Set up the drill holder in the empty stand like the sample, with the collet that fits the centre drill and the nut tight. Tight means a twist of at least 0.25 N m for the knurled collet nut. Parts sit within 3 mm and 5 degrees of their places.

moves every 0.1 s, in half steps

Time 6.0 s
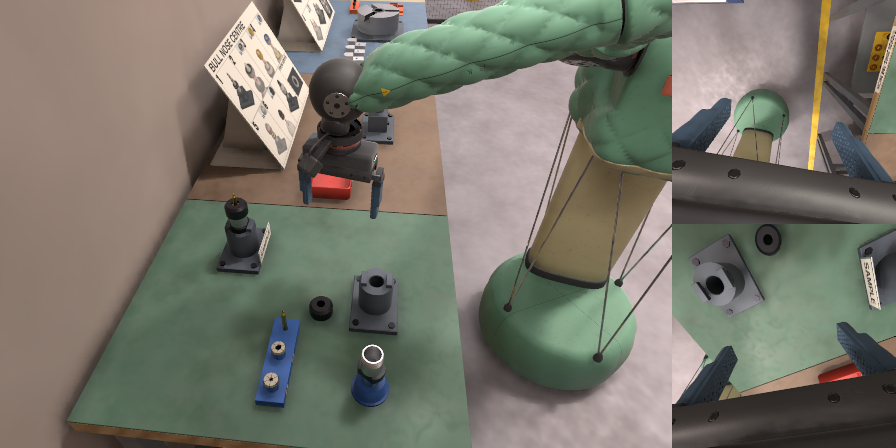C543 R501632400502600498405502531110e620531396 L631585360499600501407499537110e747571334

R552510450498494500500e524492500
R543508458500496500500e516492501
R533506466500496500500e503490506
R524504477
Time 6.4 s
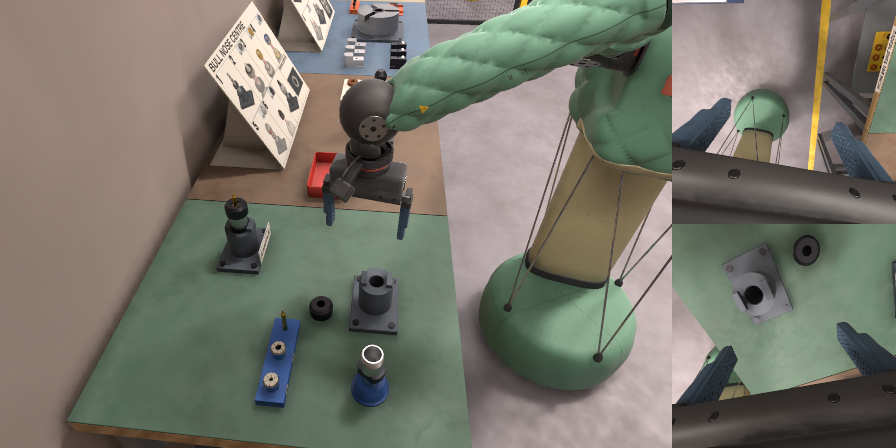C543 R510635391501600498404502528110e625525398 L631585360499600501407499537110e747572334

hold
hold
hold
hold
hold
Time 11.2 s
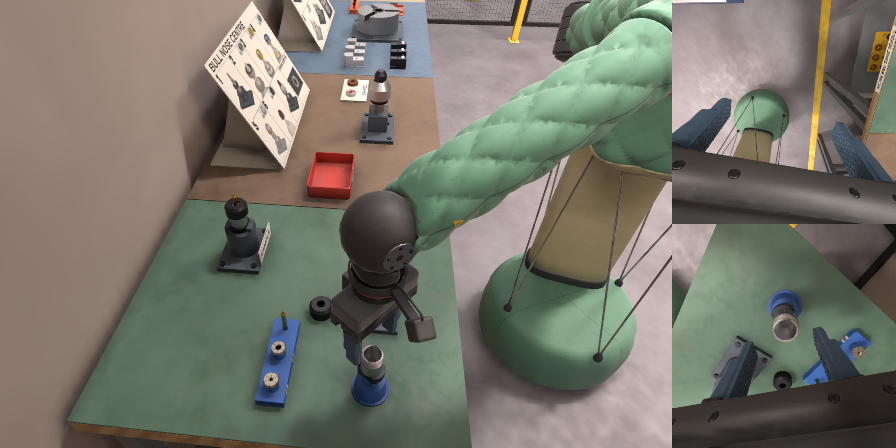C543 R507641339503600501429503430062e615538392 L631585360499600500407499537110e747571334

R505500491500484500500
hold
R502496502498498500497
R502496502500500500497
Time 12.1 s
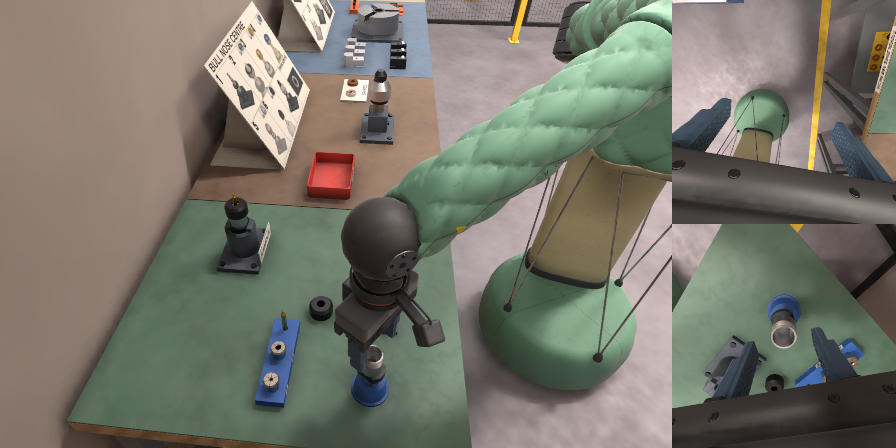C543 R507642337503600501434503425059e615539392 L631585360499600501407499537110e747571334

R502504502
R502512502498500500495
R502524502
R500530502500500500491
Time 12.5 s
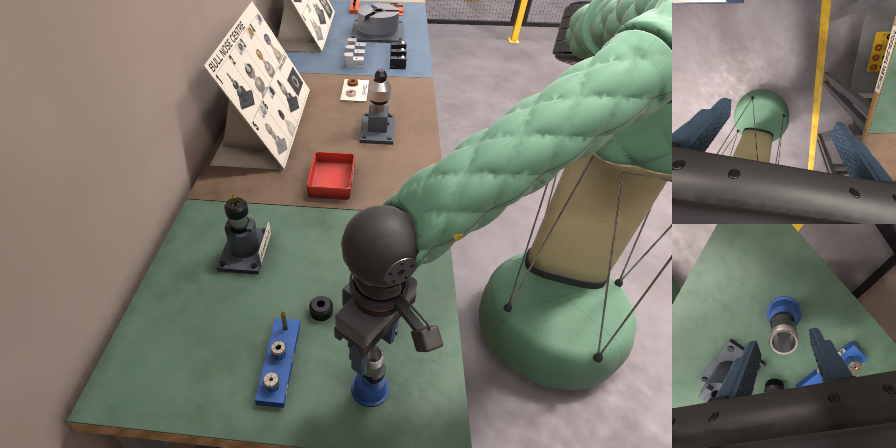C543 R507646337503600501434503425050e615540392 L631585360499600500407499537110e747571334

R502534502
R502532502
R504526501e479528494
R502516502e473520499
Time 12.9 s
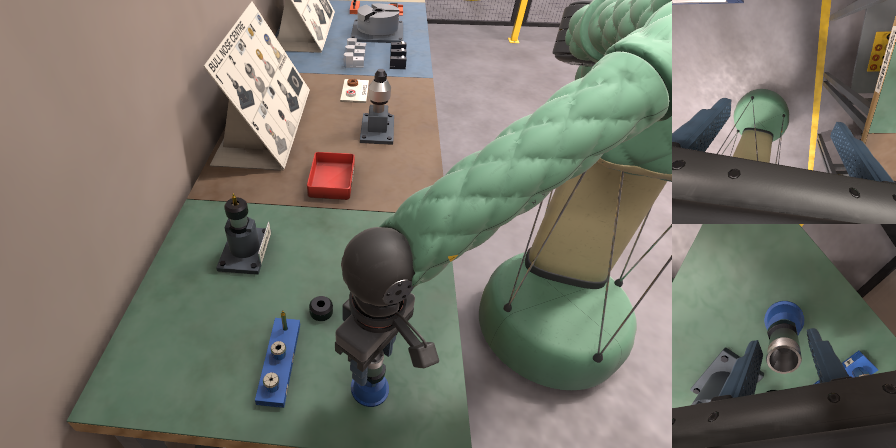C543 R507653337503600501434503425050e613543391 L631585360499600501407499537110e747571334

R500504502e477520498
R503498504500500500497e485524495
R502496502500500502497e487522494
R502496502500500502460e486524492
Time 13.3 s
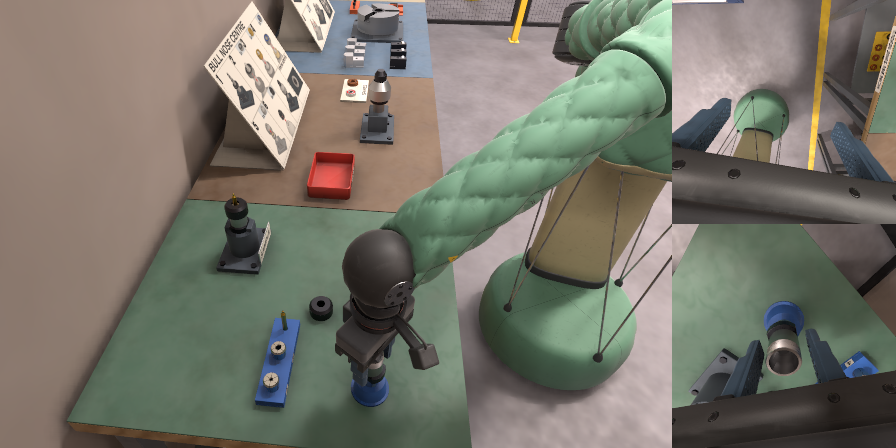C543 R507654337503600501434503425036e612543391 L631585360499600500407499537110e747571334

R502496502500500500460e486526492
R502496502500500500468
hold
hold
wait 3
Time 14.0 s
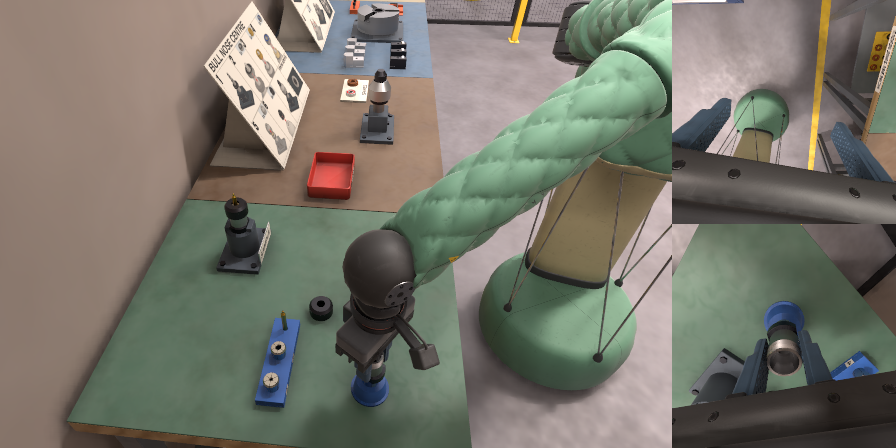C543 R507654337503600501434503425032e612543391 L631585360499600500407499537110e747571334

R500484502e492524491
R500472502e498522490
R502454502e499512494
R505440503
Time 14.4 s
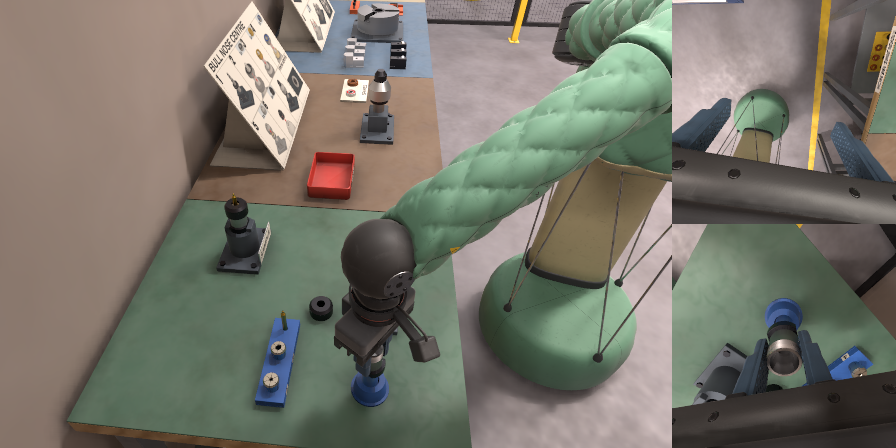C543 R507648337503600501434503425032e614542391 L631585360499600501407499537110e747571334

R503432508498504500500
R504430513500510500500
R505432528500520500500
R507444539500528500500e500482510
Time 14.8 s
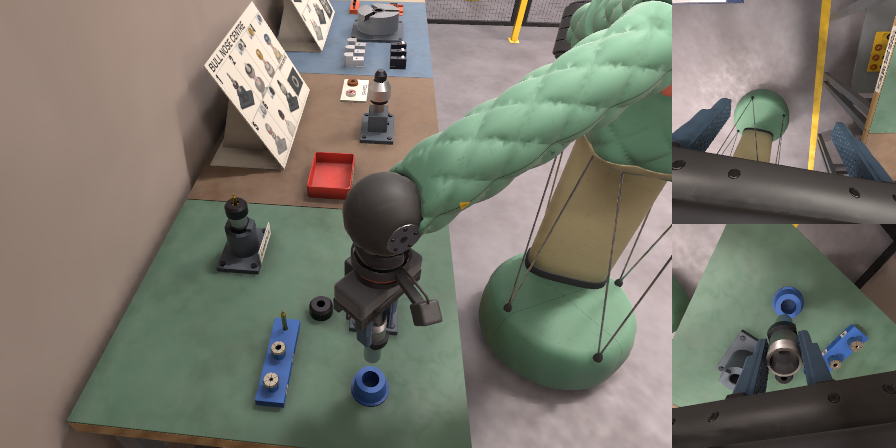C543 R508635341503600500426502433032e618536393 L631585360499600500407499537110e747571334

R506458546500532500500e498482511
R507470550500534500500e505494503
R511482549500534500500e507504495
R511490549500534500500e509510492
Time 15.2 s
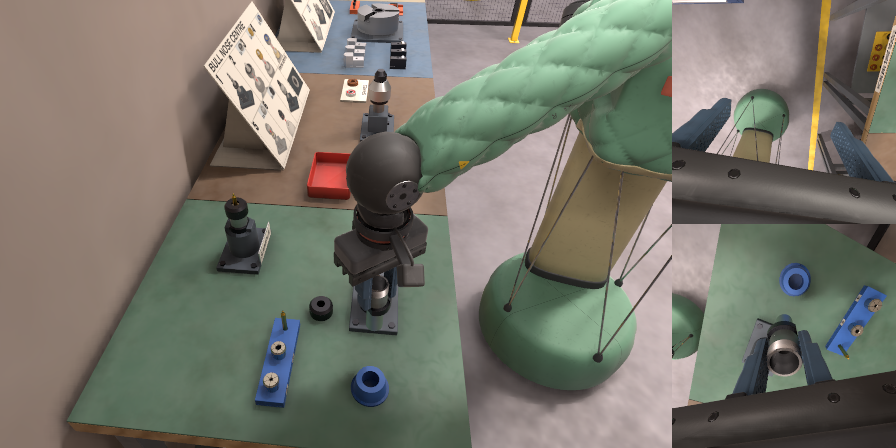C543 R509630352503600499411503454032e622529396 L631585360499600500407499537110e747571334

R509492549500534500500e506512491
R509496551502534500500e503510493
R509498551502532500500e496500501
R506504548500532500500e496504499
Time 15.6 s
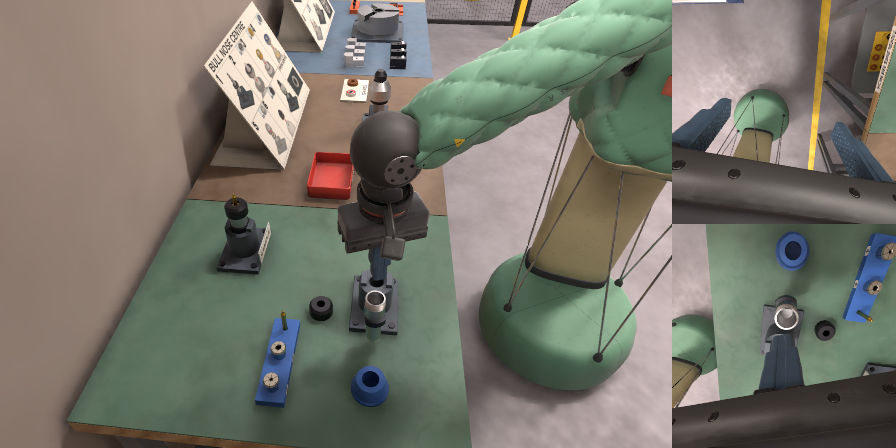C543 R511630363503600499403503478000e625526398 L631585360499600501407499537110e747571334

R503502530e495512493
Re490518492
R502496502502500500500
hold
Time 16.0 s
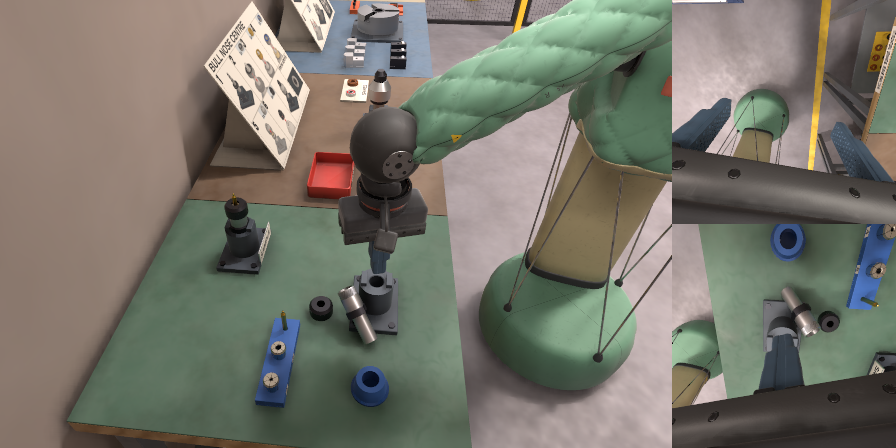C543 R511631365503600499402503483000e626526398 L631585360499600501407499537110e747572334

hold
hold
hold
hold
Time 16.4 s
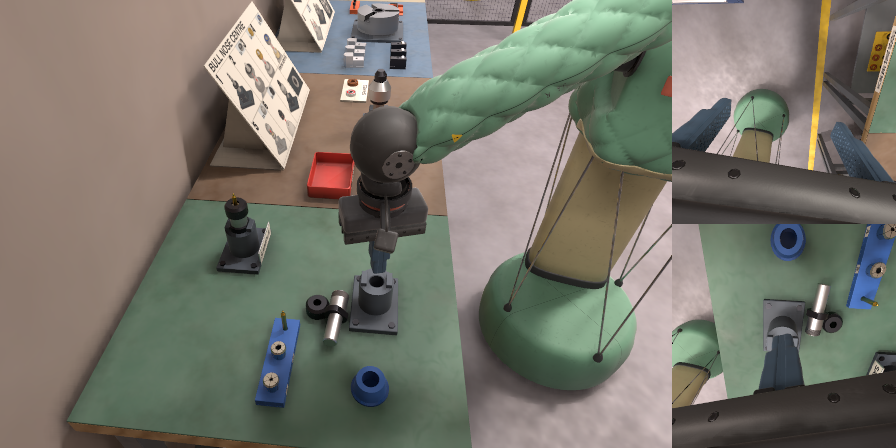C543 R511631366503600499402503483000e626526398 L631585360499600500407499537110e747572334

hold
hold
hold
R490500502500504500500 L508500501e508502499
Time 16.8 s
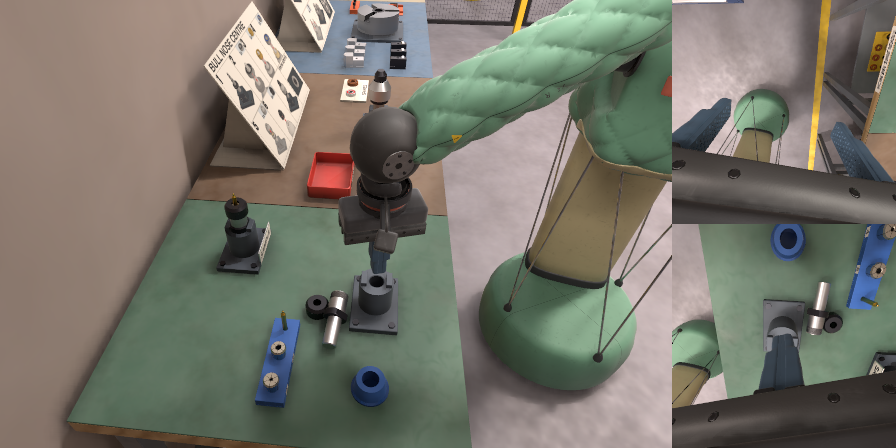C543 R511631365503600499402503483000e626526398 L631585360499600501407499537110e747572334

R476504502500508500500 L516504497e520492500
R462512505500512500500 L525506493e537482502
R452518504500514500500 L535510490e547476504
R444526504498518502500 L544512486e563460509
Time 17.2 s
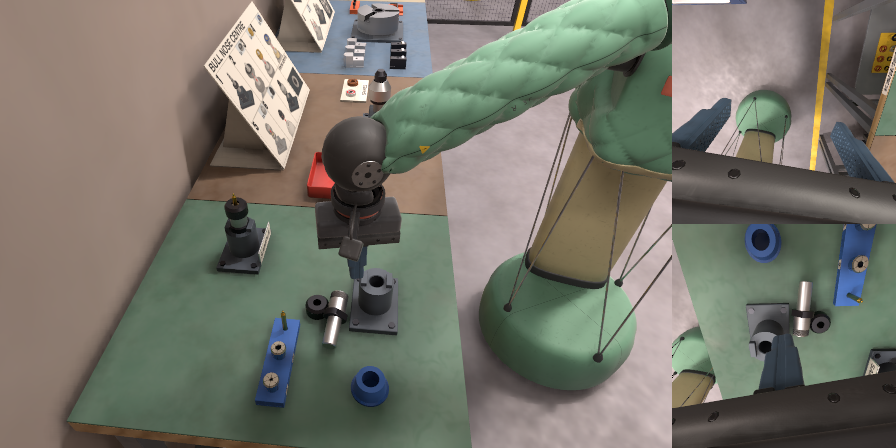C543 R502634366503600499400503493000e618530397 L637587358499600500407499537110e755566335

R441534502498518502500 L549518481e569460512
R444542506500518500500 L557518480e566486507
R450548505500516500500 L559522479e561516499
R458558503500514502500 L563524477
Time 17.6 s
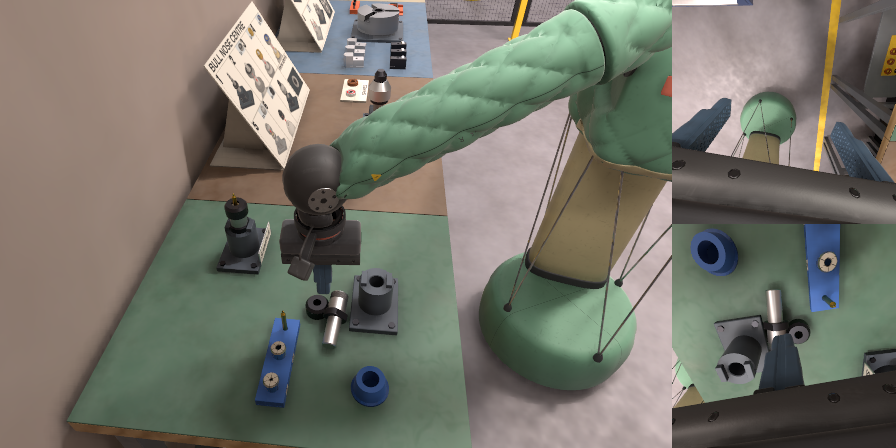C543 R490645367503600499400503505000e606539395 L649592353499600500407499537110e771561337

R468562504498512502500 L561522477
R478568504498510502500 L559522479
R487568504e464556490 L554520482
R497566505500502500500e470554489 L548516485
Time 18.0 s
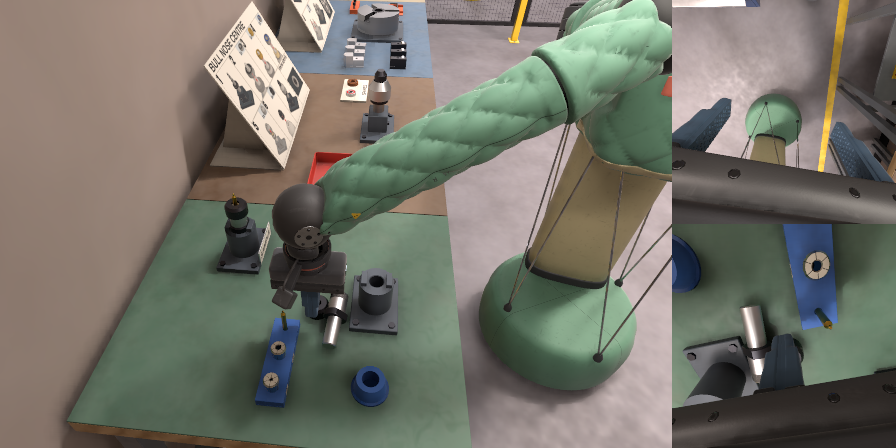C543 R485660367502600499401502511000e599549393 L661598348499600501407499537110e784566337

R501554504 L539510489
R501544504 L527506493
R500530502 L517504495
R500514502 L508500499
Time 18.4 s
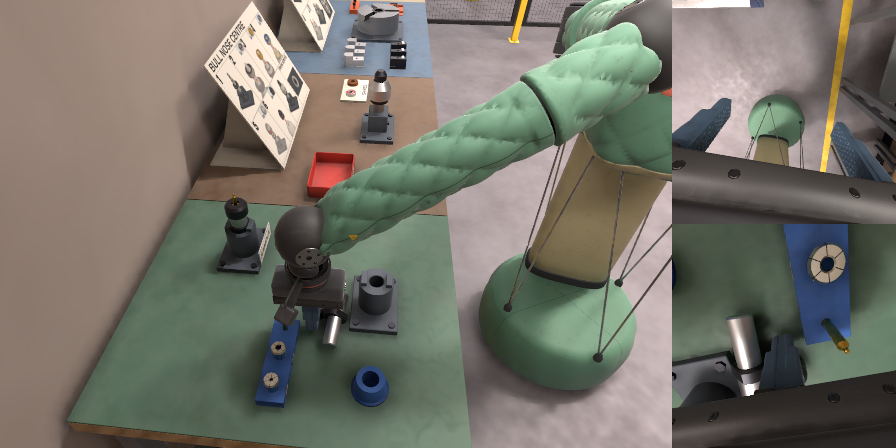C543 R485670367502600499401502512000e597554392 L666600347499600501407499537110e790568338

hold
hold
hold
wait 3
L503496504
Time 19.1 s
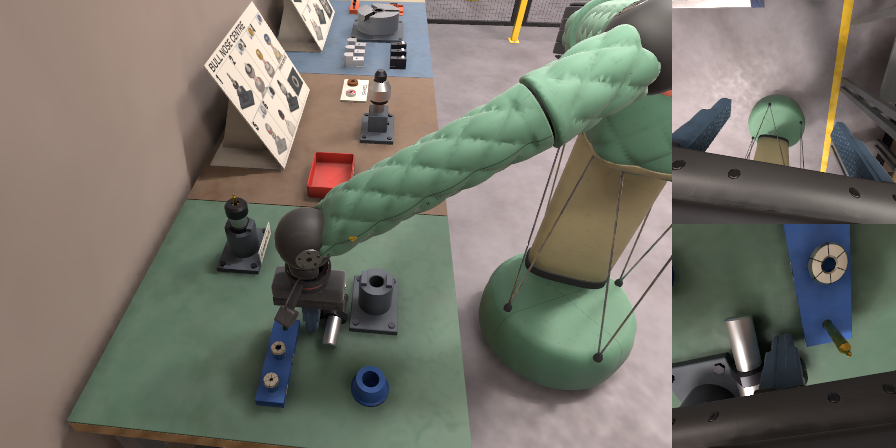C543 R485670367502600499401502511000e597555392 L666600347499600501407499537110e791568338

hold
L501496504
hold
hold
R501496506
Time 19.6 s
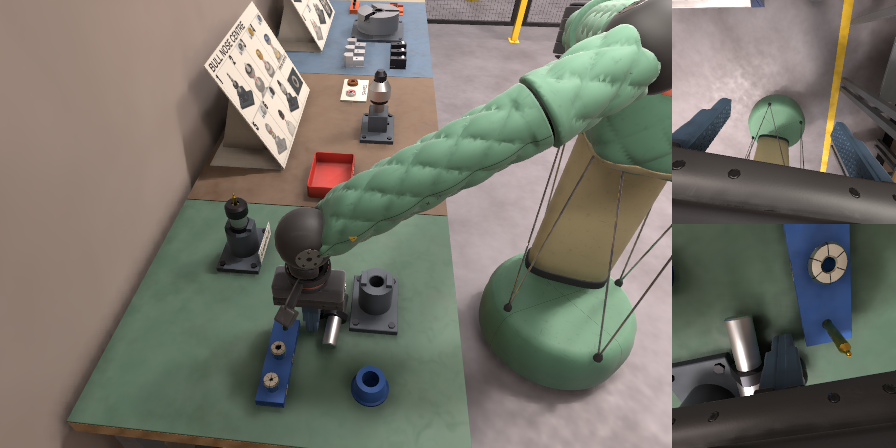C543 R485670367502600499401502511000e597555392 L666599347499600501407499537110e791568338

R502496510
R502496514
R505498517
R504498522
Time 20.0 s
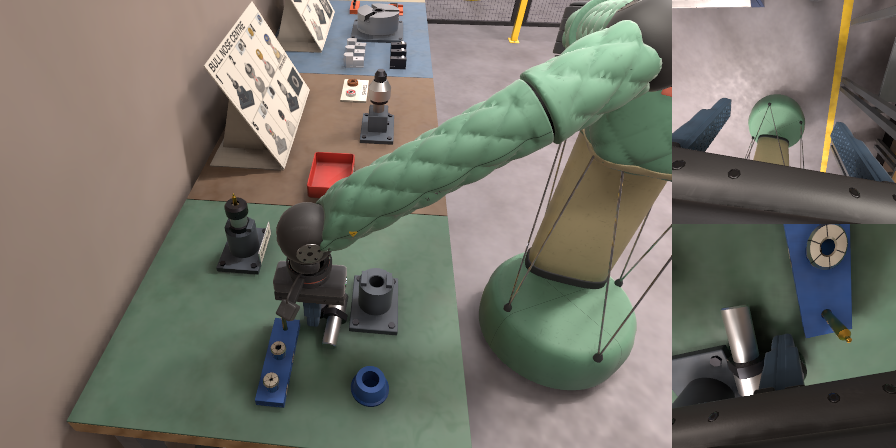C543 R486670370502600498401502511000e597554392 L666599347499600501407499537110e791568338

R504496524
R505496526
R505498526
R505498526
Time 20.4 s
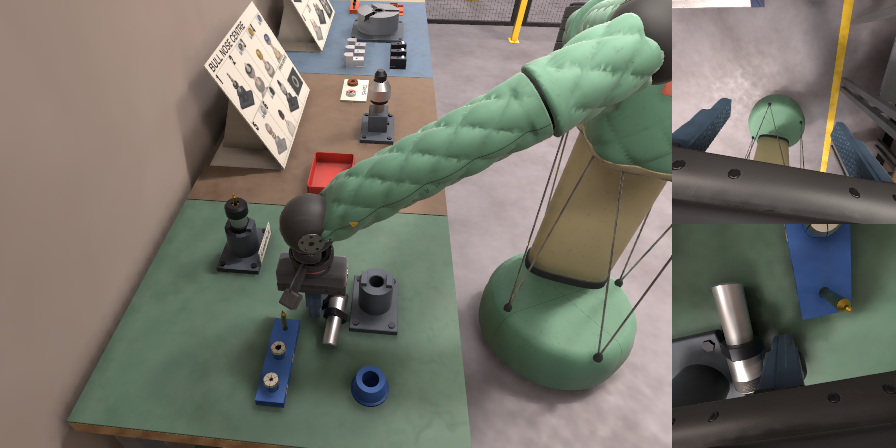C543 R487669375502600498401502511000e597552392 L666599347499600501407499537110e791568338

R505498526e490506502
R504498524
R502498522
R501498518
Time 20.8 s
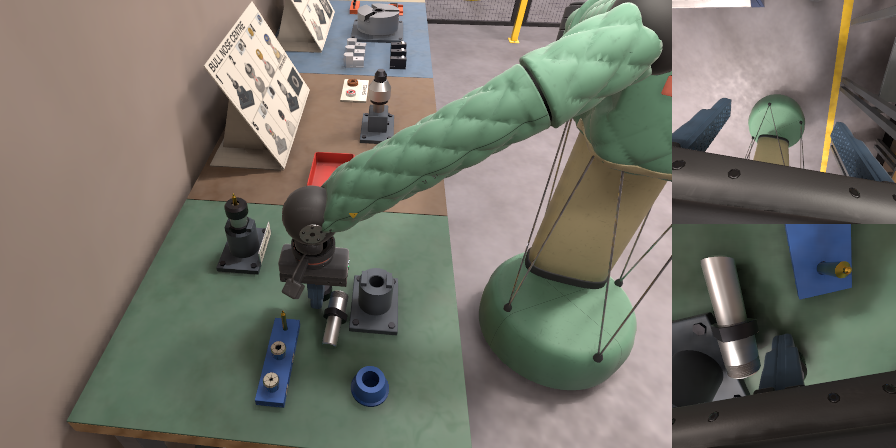C543 R487669379502600498401502511000e597549394 L666599347499600500407499537110e791568338

R502498512
hold
hold
R500496502
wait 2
R500490500
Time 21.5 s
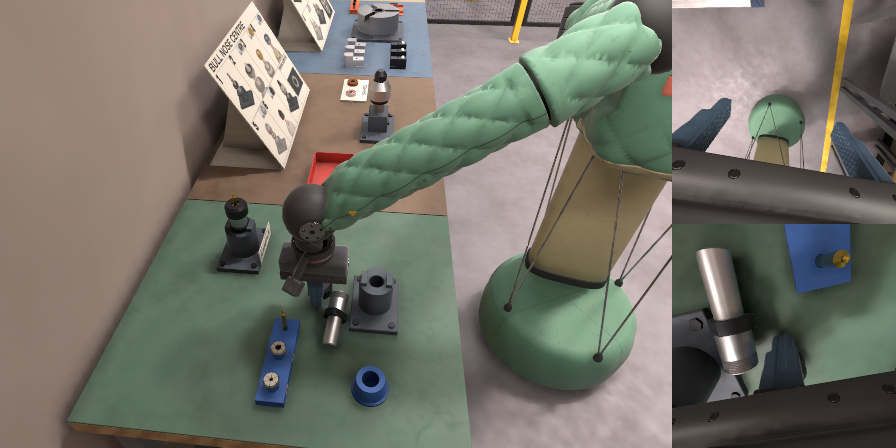C543 R487669380502600499401502511000e597549394 L666599347499600501407499537110e791568338

R500482500
R500472498
R502466498498500500518
R504460497493504497500
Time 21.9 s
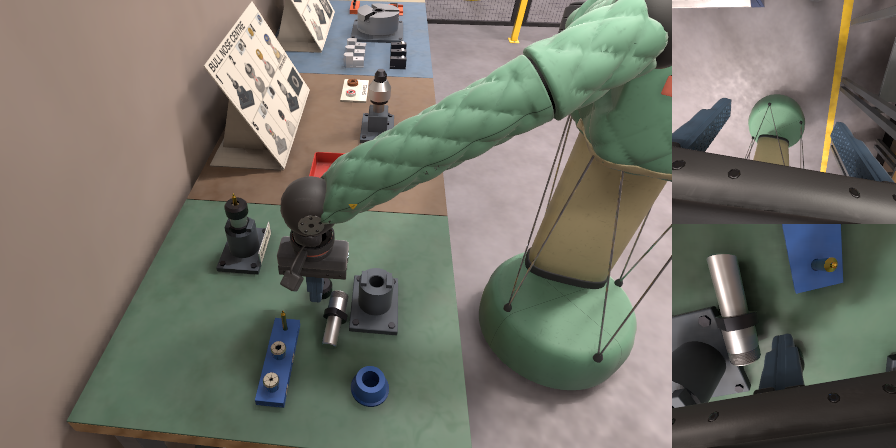C543 R487665379502600498401502511000e598547394 L666599347499600501407499537110e791568338

R508460497491506494532
R509468496488508490500
R513478494486508490507
R517488495486508490500e489504504
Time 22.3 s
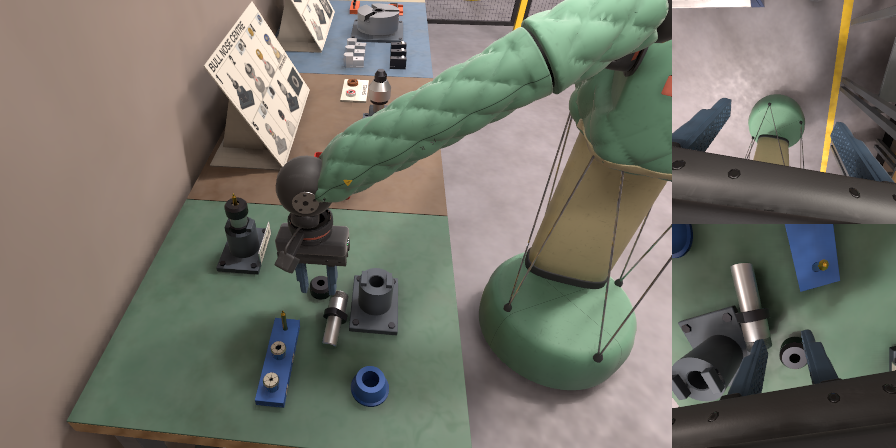C543 R489658378508599489402509516038e597540398 L666599347499600500407499537110e791568338

R521494494488508490503e497518492
R523496494488508490500e497518492
R525498493488508492500e494506499
R522500498491506494500
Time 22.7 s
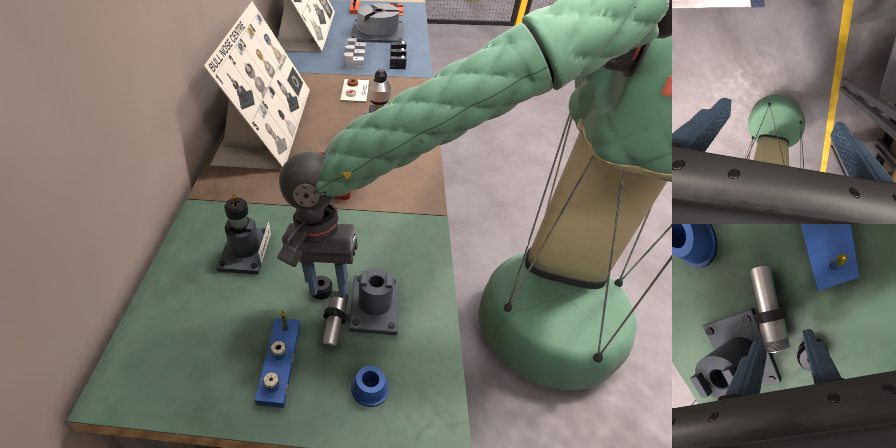C543 R494659376514597480404518521041e597539398 L666599347499600501407499537110e791568338

R516498499493504495500
R508498501
R504498501
hold
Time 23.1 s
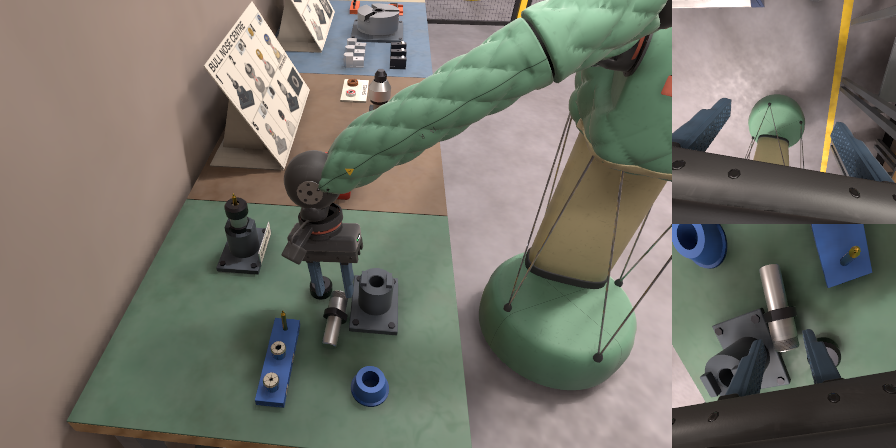C543 R496659376515596477405521522041e597537399 L666599347499600500407499537110e791568338

hold
hold
R502502502e498528486
R502510502e500540480
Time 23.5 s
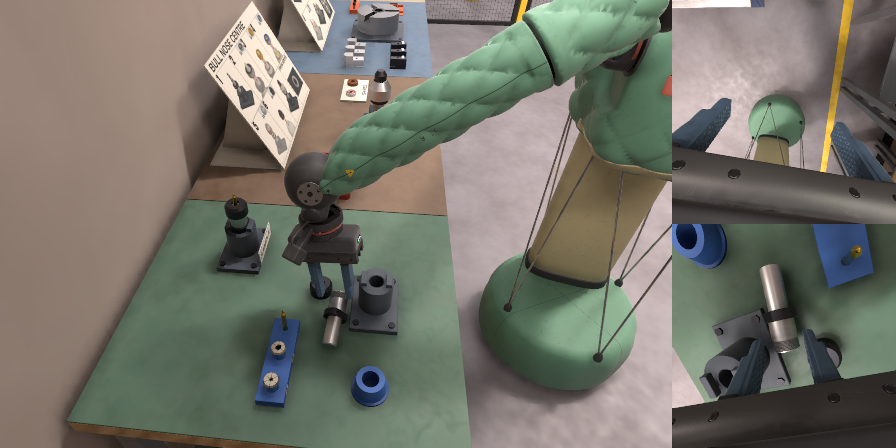C543 R496660376515596477405521522041e597538399 L666599347499600500407499537110e791568338

R504518499e502548475
R504522497e502548475
R506524497e498544480
R506524497
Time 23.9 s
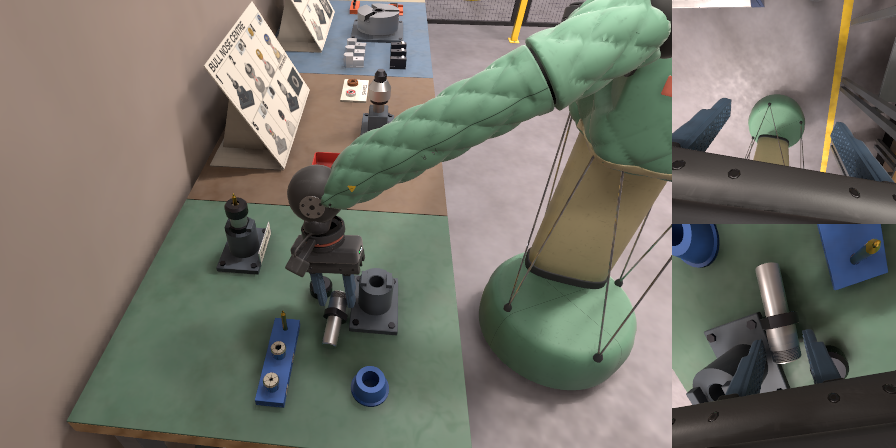C543 R497665375515596477405521522041e599544395 L666600347499600501407499537110e791568338

R504518499
R504512499
R502506502
hold
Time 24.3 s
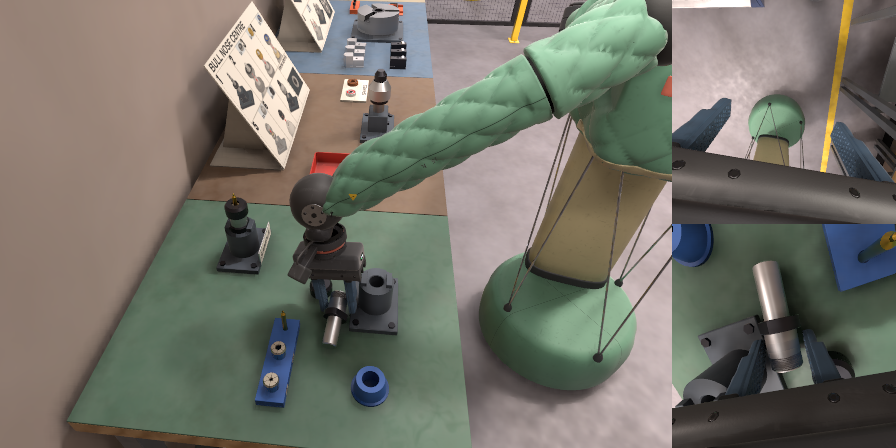C543 R498668375515596477405521522041e599547394 L666599347499600500407499537110e791569338

hold
R502496502500500500460
hold
hold
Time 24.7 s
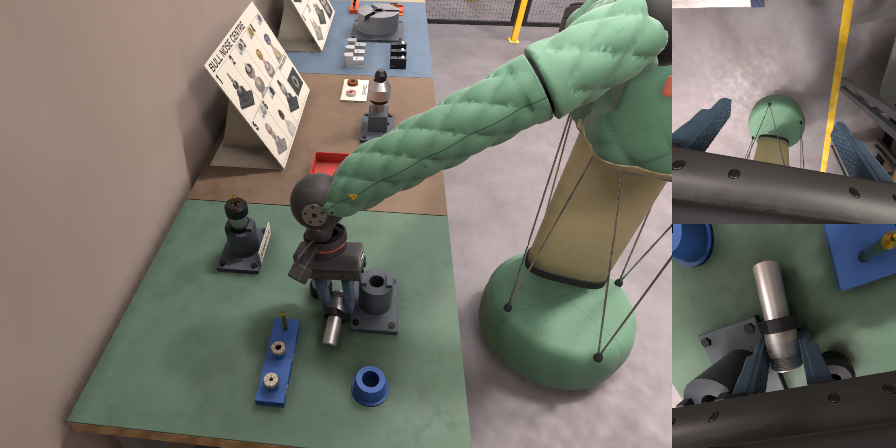C543 R498668374515596477405521522032e599547394 L666599347499600501407499537110e791569338

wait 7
R500494502
R498490502
R498486500
R498480500498500500500
R498476502
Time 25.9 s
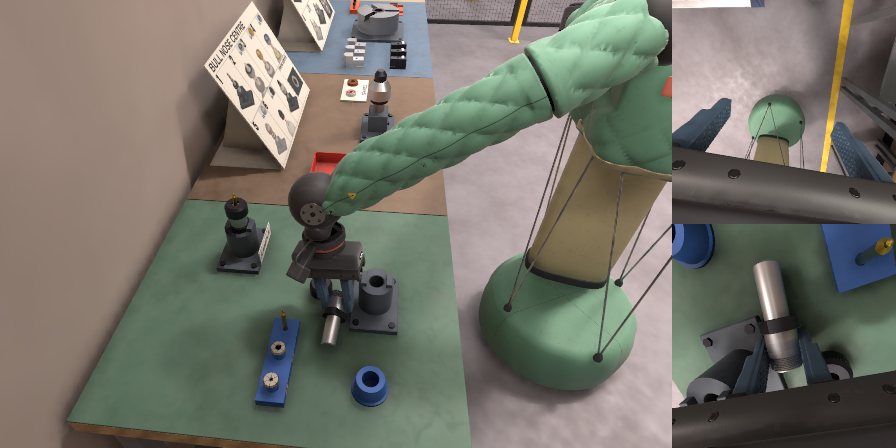C543 R497667374516596477405521522032e599546394 L666599347499600501407499537110e791569338

R499476504
R498476502
R498478502
R498482502
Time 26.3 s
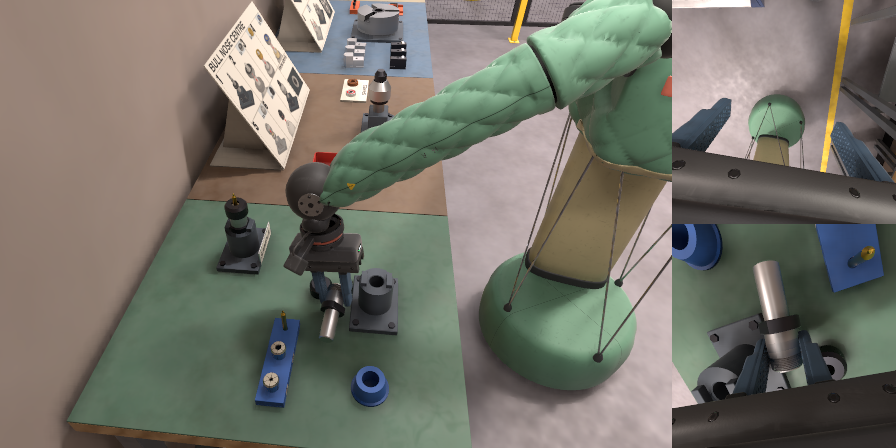C543 R497663375516596477405521522032e599544395 L666599347499600500407499537110e791568338

hold
R500490500
hold
hold
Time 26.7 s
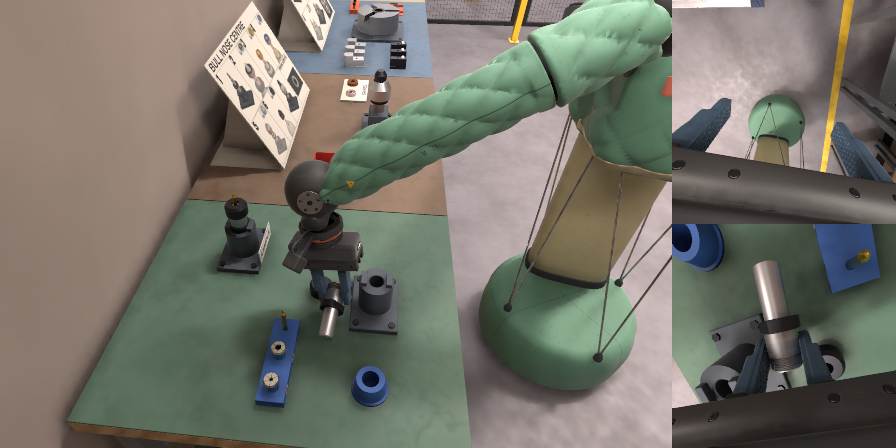C543 R496662374516596477405521522032e599544395 L666599347499600501407499537110e791569338

hold
Re498526488
R501494504498500500500e512550474
Re522568464
Re524580461
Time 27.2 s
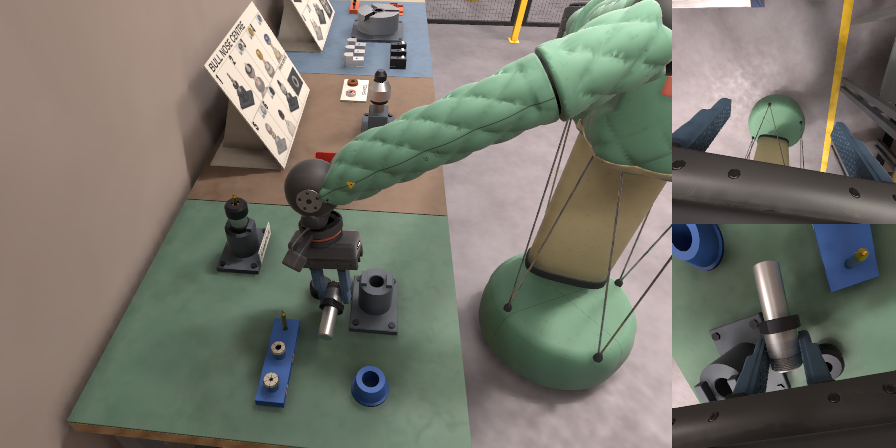C543 R496662375516596477405521522032e603550391 L666599347499600500407499537110e791569338

Re522582464
Re519580468
Re517584471
Re516588473
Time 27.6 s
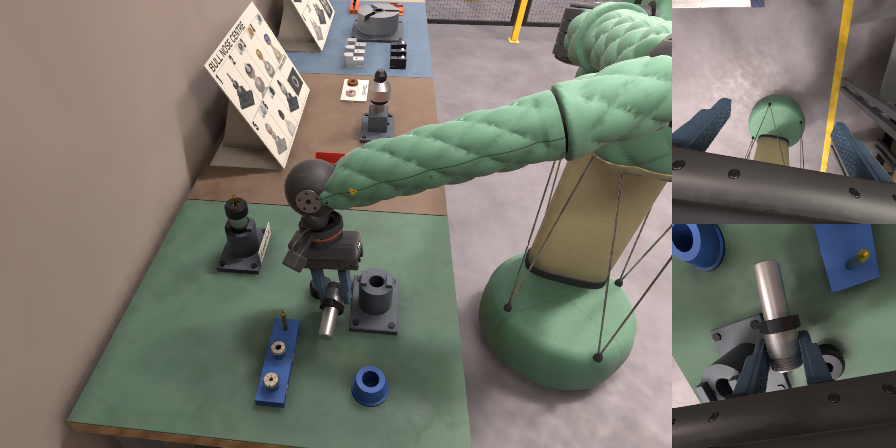C543 R496662375515596477405521522032e609565384 L666599347499600501407499537110e791569338

Re512584478
Re509582482
R500496502e507586484
Re504588487
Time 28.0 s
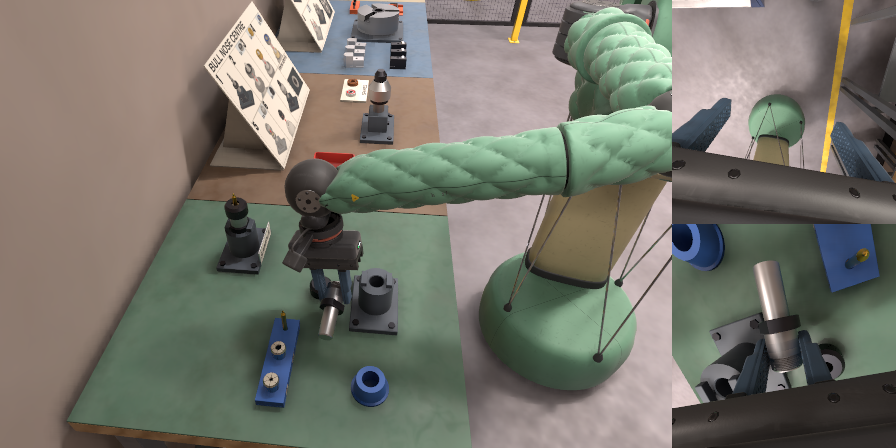C543 R496662375515596477405521522032e613581380 L666599347499600501407499537110e791568338

Re501586492
Re503582495
Re500584498 Le496504499
Re494582501
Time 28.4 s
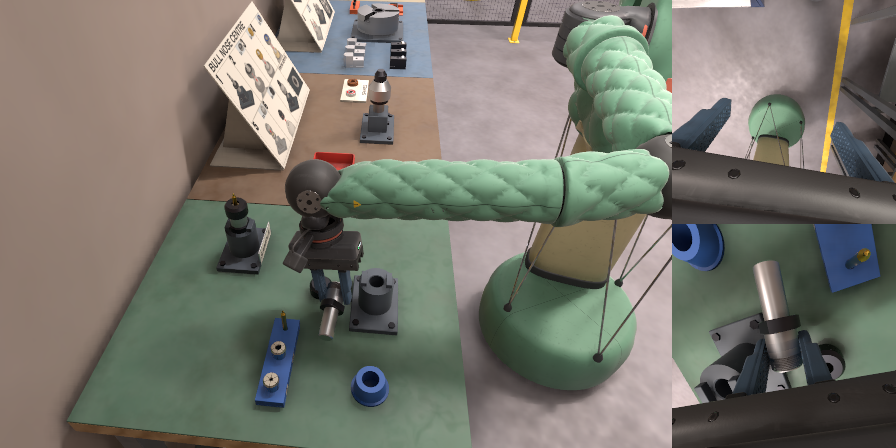C543 R496662375515596477405521522032e615598378 L666600347499600501407499537110e791568339

Re495582505
Re493586507 Le493514495
Re492580510
R500496502e488570510
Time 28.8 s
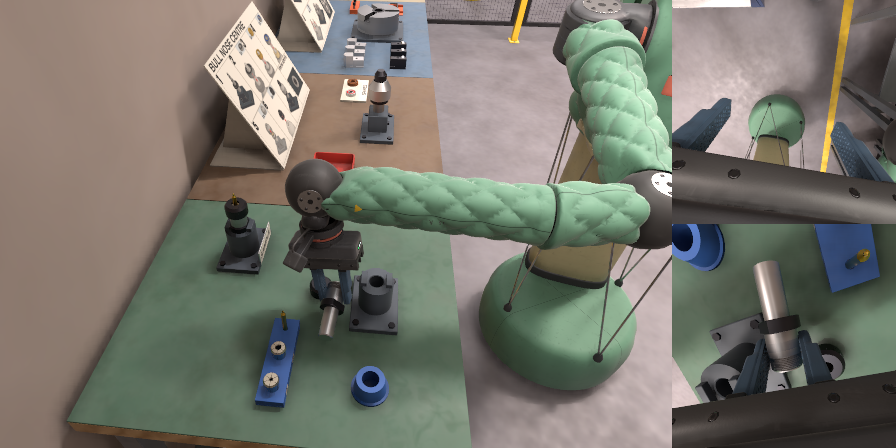C543 R496662375515596477405521522032e615614379 L666600347499600501407499537110e791568338

R500486502e489528506
R499480504500498500500e492494501
R499470504502498502500e490482500
R499462504507498503500
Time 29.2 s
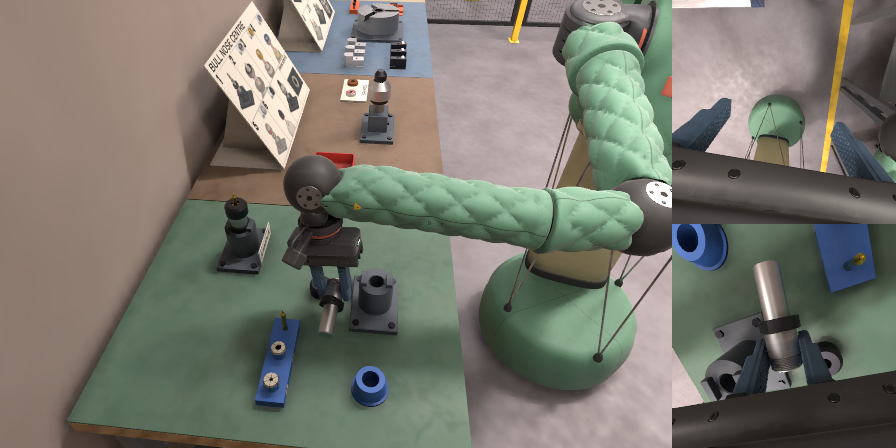C543 R496659375515596478405520522032e614616380 L666599347499600500407499537110e791568338

R498454502509496503500
R498450502513492502500
R499452506517492503500
R501454508519490505500
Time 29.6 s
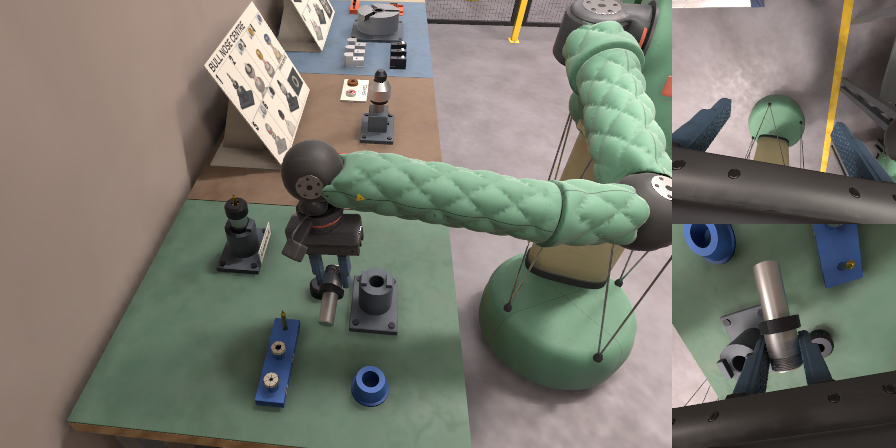C543 R496649375514598489403516519032e614613379 L666599347499600501407499537110e791568338

R505460507521490504500
R509466505521490504500
R509470505521490504500
R509472505521490502500
